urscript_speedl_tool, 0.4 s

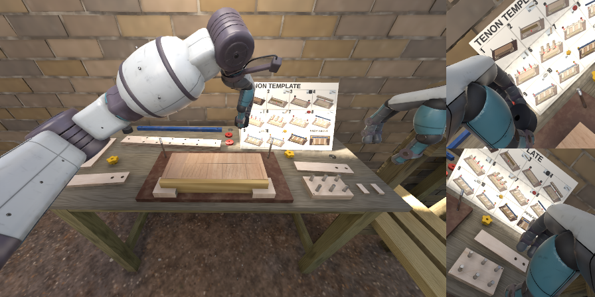R 393 212 292, 0 100 0, 1 0 100, 59, tips 22 18 153, 30 97 154, 5 98 154. L 68 229 477, 0 100 0, -31 0 -95, 40, tips 22 -26 153, 30 -86 154, 6 -87 154. Camera 426, 0 60 80, 100 0 0

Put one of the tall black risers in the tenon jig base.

speedl(in_tool([0.000, 0.000, 0.000, 0.00, 0.00, 0.00]), a=5) # right
rq_move(128) # right
set_thumb([0.000, 0.000, 0.000]) # right
set_index([0.000, 0.000, 0.000]) # right
set_middle([0.000, 0.000, 0.000]) # right
speedl(in_tool([0.167, -0.056, 0.023, -0.01, 0.02, -0.07]), a=5) # left
rq_move(202) # left
set_thumb([0.000, 0.000, 0.000]) # left
set_index([0.000, 0.000, 0.000]) # left
set_middle([0.000, 0.000, 0.000]) # left
